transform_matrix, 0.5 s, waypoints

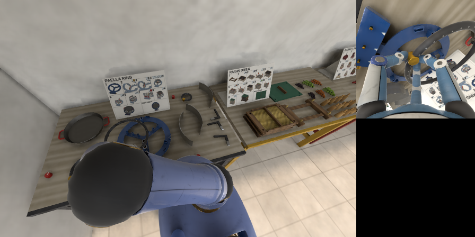R 329 314 128, 40 8 -92, 90 16 40, 16, tips 0 -26 146, 8 8 147, -7 7 147. Base. Camera 11 133 808, 57 -15 -81, -25 -97 0
matrix: -0.179 0.901 0.395 0.329 0.984 0.162 0.078 0.314 0.006 0.403 -0.915 0.128; gripper: 0.016; thumb: 0.000 -0.026 0.146; index: 0.008 0.008 0.147; middle: -0.007 0.007 0.147
base: 0.000 0.000 0.000

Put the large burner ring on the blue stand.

matrix: -0.024 0.901 0.432 0.350 1.000 0.023 0.008 0.251 -0.002 0.432 -0.902 0.102; gripper: 0.017; thumb: 0.000 0.001 0.133; index: -0.018 -0.016 0.121; middle: 0.018 -0.015 0.122
